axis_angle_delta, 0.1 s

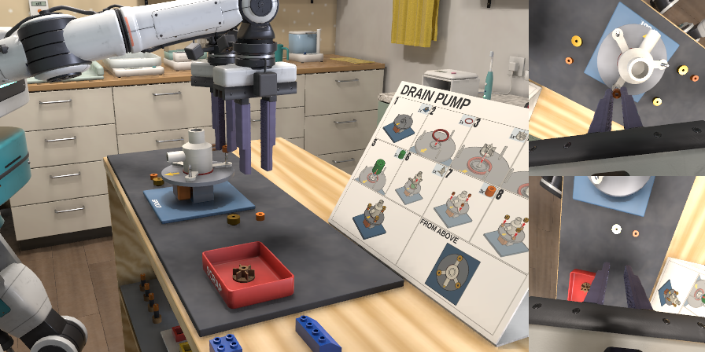R 636 -220 148, 0 0 -100, 91 42 0, 29. L 580 -19 129, 0 0 -100, -87 50 0, 16. Camera 613 -1081 416, 4 95 -32, 100 -4 0

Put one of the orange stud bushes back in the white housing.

left position: 0.0 0.1 -0.1; gripper: 1.2
